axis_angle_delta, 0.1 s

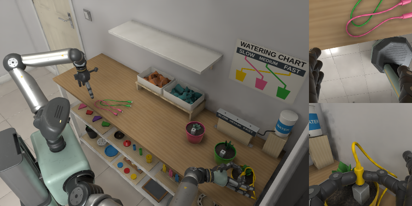R 709 -477 126, 87 -49 -8, -49 -87 0, 7, tips 0 -15 129, 23 78 145, 0 10 131, -23 86 142. L 326 454 168, 0 0 -100, 0 -100 0, 126, tips 0 76 145, 23 -74 147, 0 -74 147, -23 -74 147. Base. Camera 86 -764 1107, 38 63 -68, 85 -53 -3

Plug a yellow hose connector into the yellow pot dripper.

right position: -0.1 0.1 -0.3; rotation: -0.59 -0.81 0.00 2.3; gripper: 0.0; thumb: 0.0 1.3 -0.8; index: 0.0 -0.1 0.0; middle: 0.0 -2.0 -1.4; ring: 0.0 0.2 -0.1
left position: 0.1 0.0 0.0; rotation: -0.47 0.88 0.03 0.1
base: 0.0 0.0 0.0
